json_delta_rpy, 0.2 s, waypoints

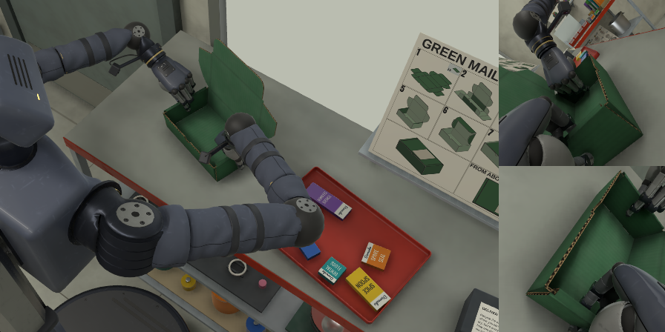R 512 -112 15, 9 -29 -95, 32 91 -25, 1, tips 14 31 124, 17 50 121, 7 45 63, -10 44 56, -22 42 51. L 567 98 39, 10 -39 -92, 26 90 -35, 1, tips 13 -38 123, 17 -59 125, 6 -50 66, -10 -43 56, -22 -42 51. Base. Camera -229 -676 1370, 46 32 -83, 58 -81 1

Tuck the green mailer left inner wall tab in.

{"right": {"position": {"x": 1.9, "y": -2.9, "z": -8.7}, "rotation": {"roll": -0.1, "pitch": 0.4, "yaw": -0.3}, "grip": 0.00, "thumb": {"thumb_x": 0.1, "thumb_y": 12.4, "thumb_z": -3.0}, "index": {"index_x": 0.1, "index_y": -1.1, "index_z": 0.1}, "middle": {"middle_x": 0.0, "middle_y": 0.0, "middle_z": 0.1}, "ring": {"ring_x": 0.1, "ring_y": -0.7, "ring_z": -0.1}, "little": {"little_x": 0.3, "little_y": 0.0, "little_z": 0.1}}, "left": {"position": {"x": 1.6, "y": 0.7, "z": 0.6}, "rotation": {"roll": 2.9, "pitch": 0.4, "yaw": 0.6}, "grip": 0.02, "thumb": {"thumb_x": 0.1, "thumb_y": 2.0, "thumb_z": -0.1}, "index": {"index_x": -0.5, "index_y": -0.6, "index_z": 0.0}, "middle": {"middle_x": 0.0, "middle_y": 0.5, "middle_z": 0.5}, "ring": {"ring_x": -0.1, "ring_y": -0.4, "ring_z": 0.5}, "little": {"little_x": 0.3, "little_y": 0.0, "little_z": -0.1}}}
